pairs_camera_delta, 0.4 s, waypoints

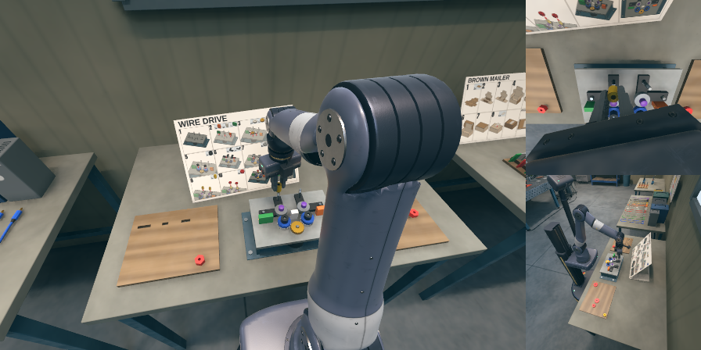R 48 31 691, 0 70 72, 89 -32 31, 18. Base. Head -10 46. Camera 677, 0 -70 -72

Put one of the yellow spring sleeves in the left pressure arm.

position x=+0 y=+2 z=+2 rotation rx=+0.1 ry=+0.0 rz=+0.0 grip=-18 | base forward=+0 left=+0 turn_left=+0.0
